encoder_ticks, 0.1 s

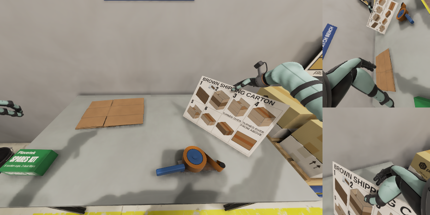R joints 67 69 -39 63 108 -70 78, 672 -399 253, 23 68 -70, 80 -54 -27, 40, tips 14 12 104, 18 66 105, 3 62 105. L joints -32 85 73 116 136 -95 -4, 346 452 346, 24 25 -94, -71 71 1, 81, tips 13 10 103, 18 -89 104, 3 -90 105. Torso joints 231. Base. Head 0 33. Camera 155 0 564, 75 0 -66, 0 -100 0
2812,2836,1608,2765,3275,1251,2931,40,14,12,104,18,66,105,3,62,105,1684,3016,2877,3371,3598,964,2006,81,13,10,103,18,-89,104,3,-90,105,231,0,0,2048,2048,2422

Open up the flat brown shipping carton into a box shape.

2812,2836,1608,2765,3275,1251,2931,45,13,11,104,18,68,105,3,67,105,1684,3016,2877,3371,3598,964,2006,81,13,10,103,18,-89,104,3,-90,105,231,0,0,2048,2050,2422
